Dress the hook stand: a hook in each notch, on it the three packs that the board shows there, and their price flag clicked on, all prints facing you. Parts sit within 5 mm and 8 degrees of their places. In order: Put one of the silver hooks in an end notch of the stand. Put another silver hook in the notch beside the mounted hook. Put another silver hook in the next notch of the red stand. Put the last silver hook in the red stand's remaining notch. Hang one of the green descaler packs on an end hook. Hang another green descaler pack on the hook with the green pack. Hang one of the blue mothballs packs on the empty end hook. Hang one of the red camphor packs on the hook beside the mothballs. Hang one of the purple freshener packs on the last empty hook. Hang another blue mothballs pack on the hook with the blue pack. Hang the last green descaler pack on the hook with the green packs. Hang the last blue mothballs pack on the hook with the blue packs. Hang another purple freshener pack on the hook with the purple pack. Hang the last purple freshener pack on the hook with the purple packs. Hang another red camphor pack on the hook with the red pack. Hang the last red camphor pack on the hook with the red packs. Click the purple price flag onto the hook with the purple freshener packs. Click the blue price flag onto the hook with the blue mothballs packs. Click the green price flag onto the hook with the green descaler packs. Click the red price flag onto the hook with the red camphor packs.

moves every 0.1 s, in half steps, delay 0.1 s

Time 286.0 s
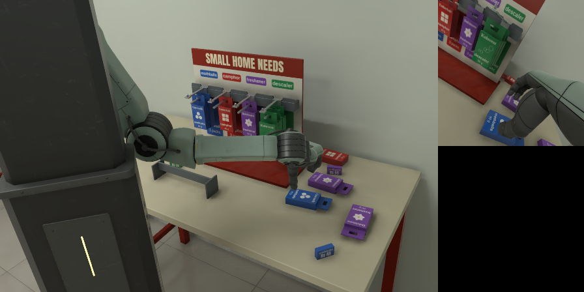C528 R547669509501597524553479582070t520512649i531600650m508600650r487548580e448608473

R514510495472490506500
R514516495475490506500
R508524497484494505500
R503528500491498502500
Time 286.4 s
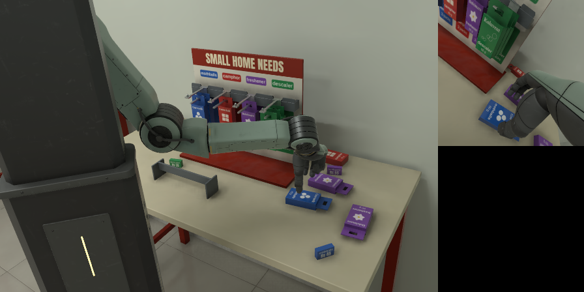C528 R549672508495600505547498588070t520512649i531600650m508600650r487548580e456605475

R500518500
hold
hold
hold
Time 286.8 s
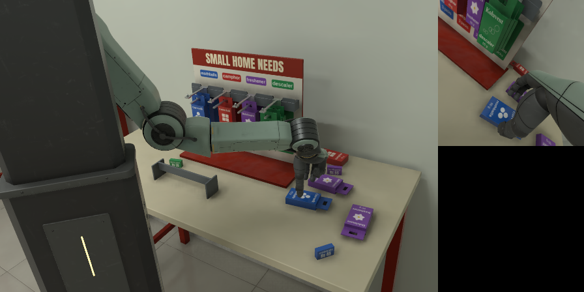C528 R549675507495600502547501588070t520512649i531600650m508600650r487548580e458604476

hold
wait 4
R500502500
R500504500
R501508502
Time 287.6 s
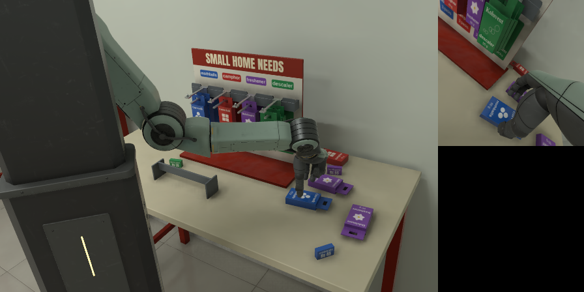C528 R549675507495600502547501588070t520512649i531600650m508600650r487548580e458604476

R501510502
R498510501
R498510501
R498510501
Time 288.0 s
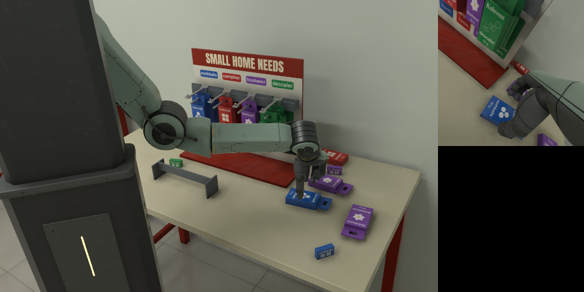C528 R550677508495600502547500588070t520512649i531600650m508600650r487548580e458603476

R500510500
R500512500
R500512500
R498510501
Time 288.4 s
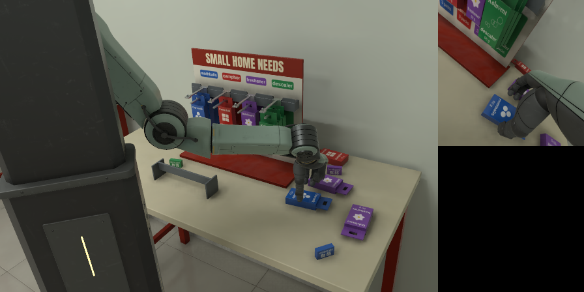C528 R549680508495600502547501588070t520512649i531600650m508600650r487548580e459603476

R498510501
R500510500
R502508499
R500510500
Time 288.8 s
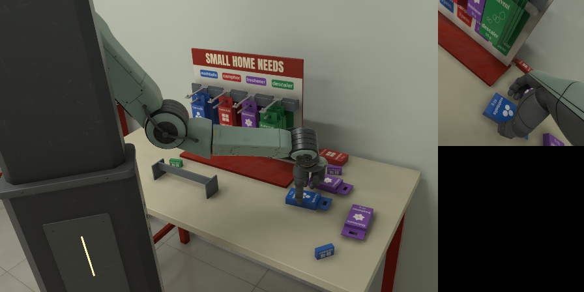C528 R549682508495600502547501588070t520512649i531600650m508600650r487548580e459603476

R500510500502500499500
R500510500
R500510500
R499512498
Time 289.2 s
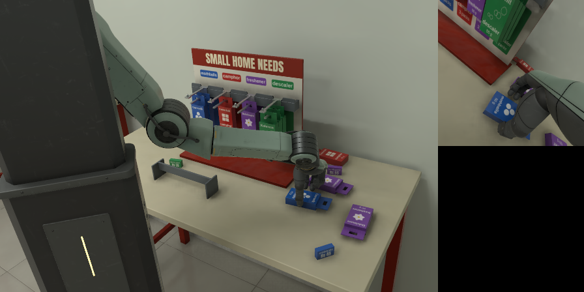C528 R549685508495600503547500588070t520512649i531600650m508600650r487548580e460602476

R499512498
hold
R500502500
hold
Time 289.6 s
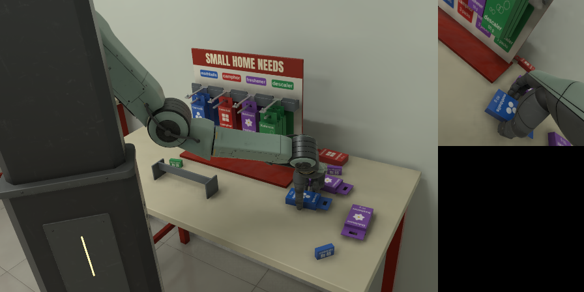C528 R549687508495600503547500588070t520512649i531600650m508600650r487548580e461602476

hold
Rt500501500i500499500m500499500
Rt500505500i500496500m500495500
Ri500495500
Rt500505500i500495500m500495500
Rt500504500i500495500m500494500
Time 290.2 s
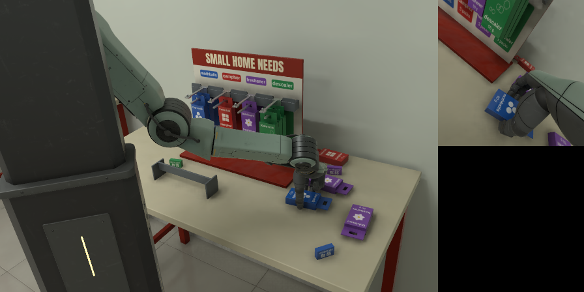C528 R549687508495600503547500588061t520516649i531596650m508596650r487548580e461602476

Rt500504500i500495500m500494500
Rt500504500i500495500m500494500
Rt500501500i500499500m500498499
Rt500507499i499498499m500497498r500500498
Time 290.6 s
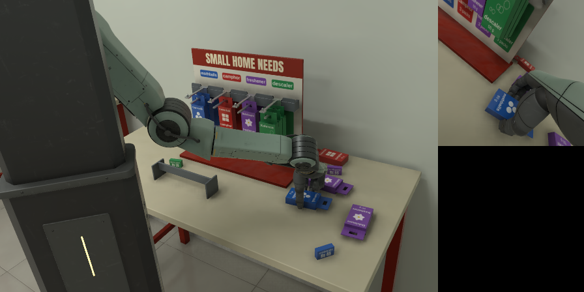C528 R549687508495600503547500588055t520517649i531591650m508591651r487548580e461602476

Rt501514498i499495499m500494498r500500496
Rt501517498i499493499m500493498
Rt501515498m500492498r500500496
Rt500516498i499492499m500491498r500500497
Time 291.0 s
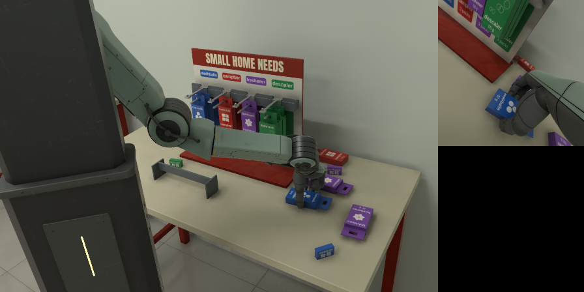C528 R549687508495600503547500588053t520519649i531591650m508591650r487548576e461602476

Rr500500497
Rr500501497
hold
Ri500492499r500501497
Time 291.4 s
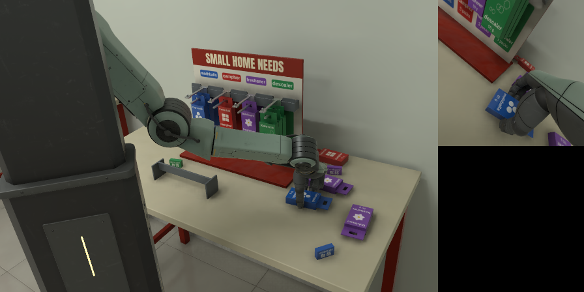C528 R549687508495600503547500588052t519519649i530591650m508591650r487549572e461602476

hold
Rt501516498r500501497
hold
R500498500
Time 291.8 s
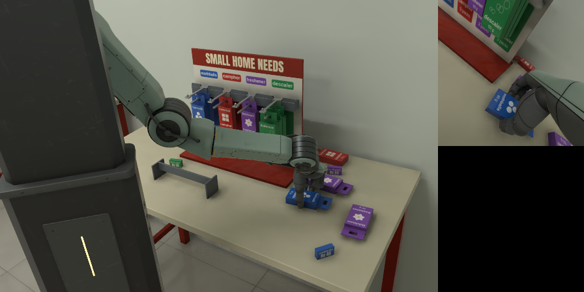C528 R549687508495600503547500588052t519519649i531591650m509591650r487550568e461602476

R500486500r500501499
R501470502
R498454501500498497500
R492444503501496494500
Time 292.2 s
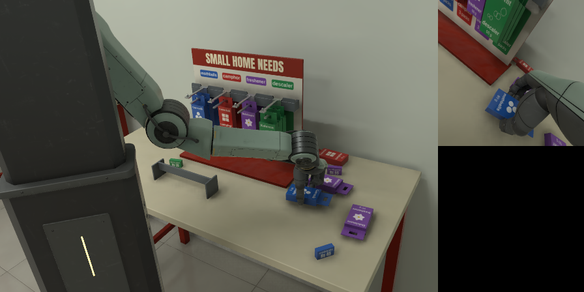C528 R549681508496600503546499589052t519519649i531591650m509591650r487551567e458603476

R483448508503494490500
R474460512504490485500
R463476518504486479500
R457488522505484476500
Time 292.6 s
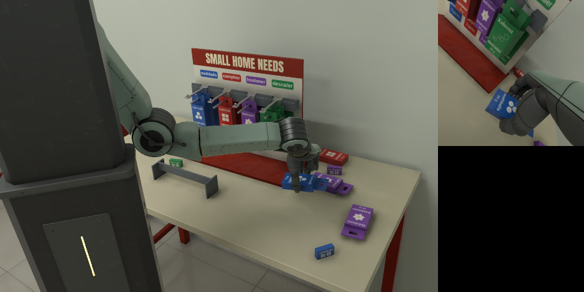C528 R546672510506600505541493591052t519519649i531591650m509591650r487551567e451607476

R451490524506482475500
R446488525505480474500
R445486523505480474500
R444488522505480476500
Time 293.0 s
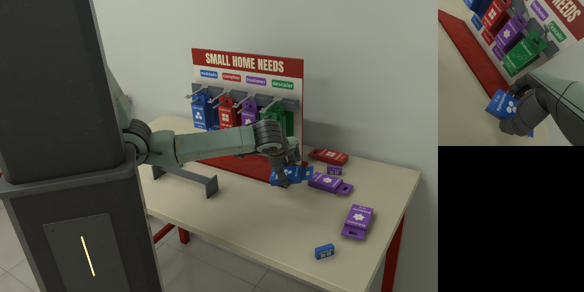C528 R535669516525596510525483595052t519519649i531590650m509591650r487551567e434613476

R447490522505480476500
R448492524506480475500
R445492526506480475500
R442492529505480474500
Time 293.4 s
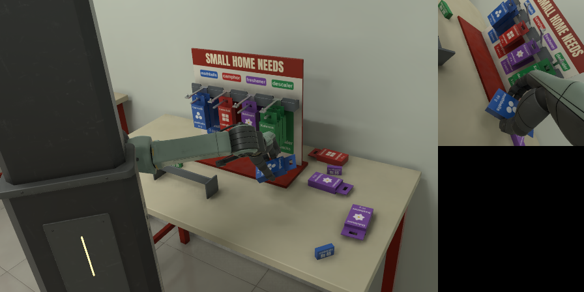C528 R524667521541589519507477597052t519519649i531590650m509591650r487551567e419617476

R440492530505480474500
R443490530506482475500
R445488533506482475500
R445488536505480476500
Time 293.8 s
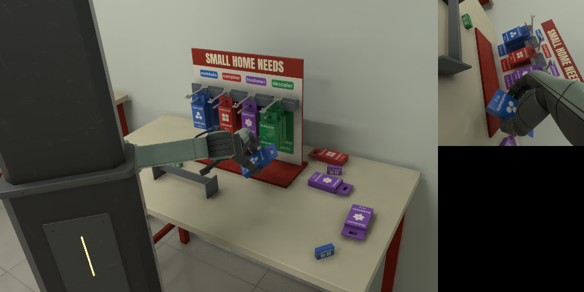C528 R512664529554579529488474596052t519519649i531590650m509591650r487551567e405617475

R445488536506480475500
R443490537506480475500t502516498m499492499
R442490539506480475500
R442490539506480475500
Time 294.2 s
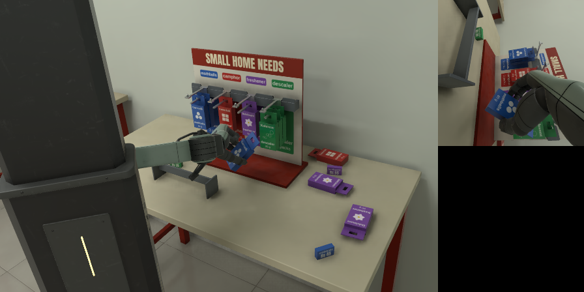C528 R500661538563566540468475591052t520519649i531590650m508590650r487551567e394617474

R443490537508480474500
R446490538508480474500
R444490539508480474500
R443490540508480474500
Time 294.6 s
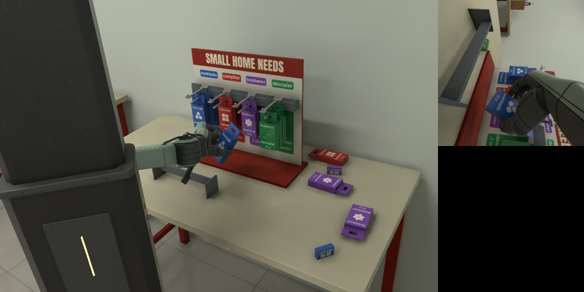C528 R487658547568550553450479584052t521519649i531591650m508590650r487551567e385615470

R441490541509480476500
R441488544509480476500
R442490546509480476500
R445492546509480476500
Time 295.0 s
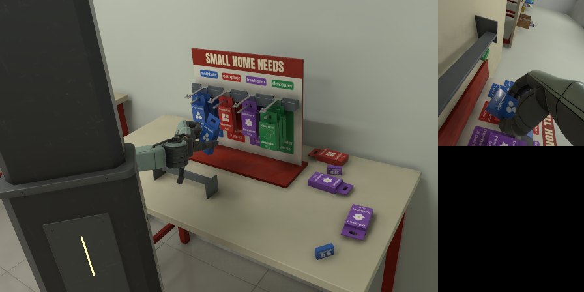C528 R474654558568533565435485575052t521519649i531591650m508590650r487551567e381614465

R448492547509480476500
R446490548509480476500
R450490547510482477500
R458490547512482479500
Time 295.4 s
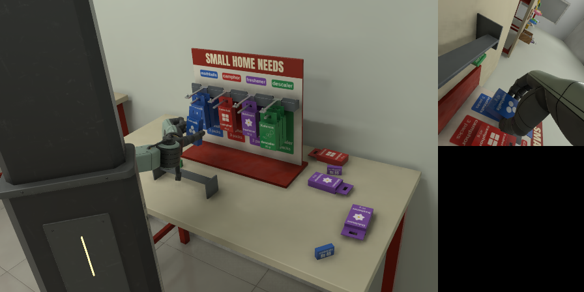C528 R462652569563516576423495564052t521519649i531591650m508590650r487551567e383613460

R476492541508486484500
R495494534504492492500t500516497
R504498522
hold
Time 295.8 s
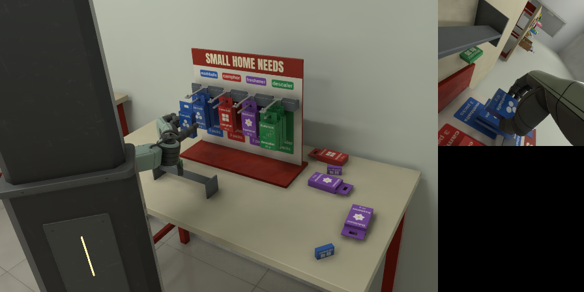C528 R458650577558506581418499558052t520519649i531591650m508590650r487551567e388614460

R501498502500500500500
R500498500
hold
hold
hold
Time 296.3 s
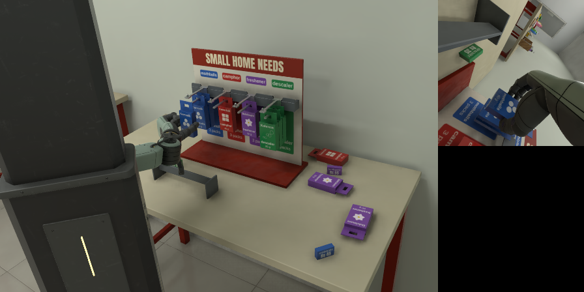C528 R458650578558506581418499558052t520519648i531591650m508590650r487551567e389615460

hold
hold
Rt499516498
R501500502
R503502508
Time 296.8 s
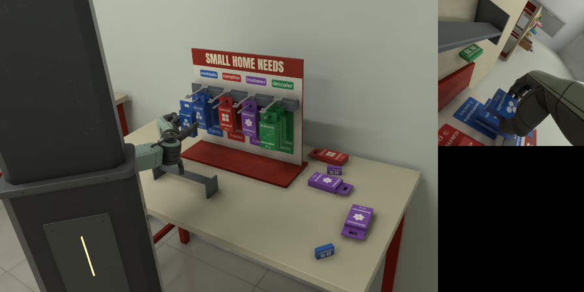C528 R458650578558506581418499558052t520519648i531591650m508590650r487551567e389615460

R504502509
R506500508
R506500508
R507500510
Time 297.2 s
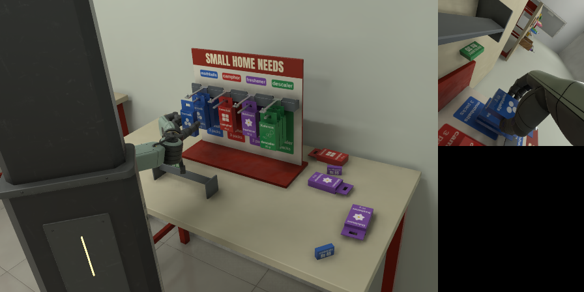C528 R459650580558506581418499558052t519519648i531590650m508590650r487551567e390615461

R507500510
R507500510
R506500508
R506500508
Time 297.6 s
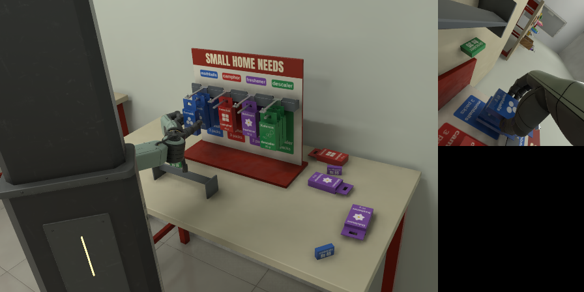C528 R461650582558506581418499558052t519519648i531590650m508590650r487551567e392616463

R506498508
R506498508
R506500511
R506500511
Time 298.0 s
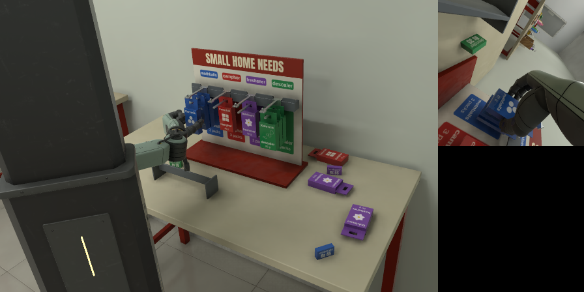C528 R462650584558506581418499558052t519519648i531590650m508590650r487551567e394616464

R506500508
R506500508
R506500508
R506500508
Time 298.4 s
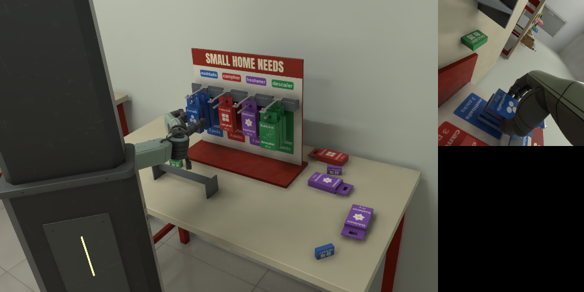C528 R464650586558506581418499558052t519519648i531590650m508590650r487551567e396616466

R509498508
R509498508
R505502506
R501506502
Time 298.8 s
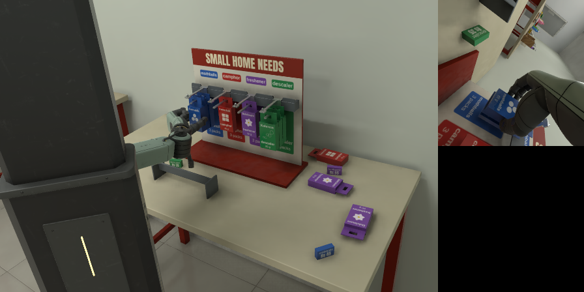C528 R465650588558506581418499558052t519519648i531590650m508590650r487551567e398617467

hold
hold
hold
Rt501516498i499493499m500492498
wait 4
Rt501510499i500496500m500495499
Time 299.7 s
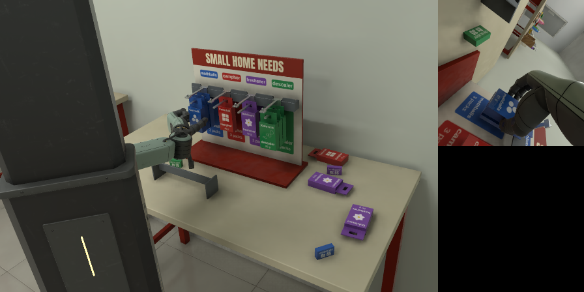C528 R465651588558506581418499558052t519519648i531590650m508590650r487551567e398617468

Rt500502500i500499500m500499500
Rt500499500i500501500m500501500
hold
Rt500499500i500501500m500501500
